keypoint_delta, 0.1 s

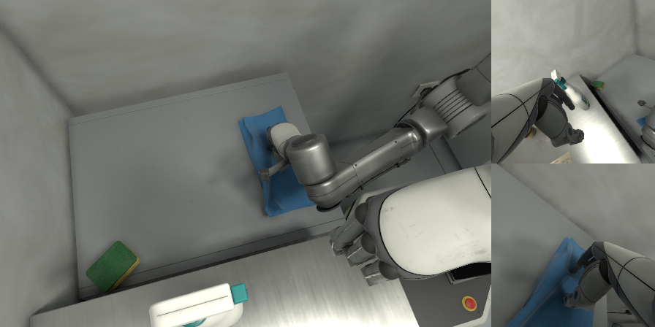R 80 778 372, 0 100 0, -25 0 97, 28, tips 14 20 134, 16 82 136, 7 47 80, -11 43 72. L 133 352 74, 1 100 0, 97 -1 25, 28, tips 13 -20 134, 17 -82 136, 7 -47 80, -11 -44 71. Camera 1504, 0 91 41, 100 -1 0

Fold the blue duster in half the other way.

R499505501500499510505499493t501508499i501493499m500500500r500501499 L499500500505500501496500499t500500500i500500500m500500500r500500500
